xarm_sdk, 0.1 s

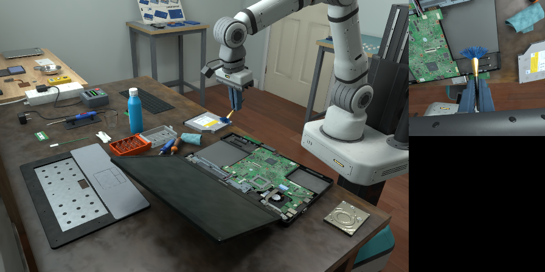R 550 7 162, -19 -5 -98, 25 -97 0, 6. Base. Camera 1002 771 546, -36 -79 -49, -91 40 2
arm.set_servo_cartesian([549.6, 7.2, 161.6, -179.9, 11.4, 14.7])
arm.set_gripper_position(45)
base.move(0.0, 0.0, 0.0)

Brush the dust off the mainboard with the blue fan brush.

arm.set_servo_cartesian([546.4, 9.5, 161.2, -180.0, 12.2, 14.9])
arm.set_gripper_position(0)
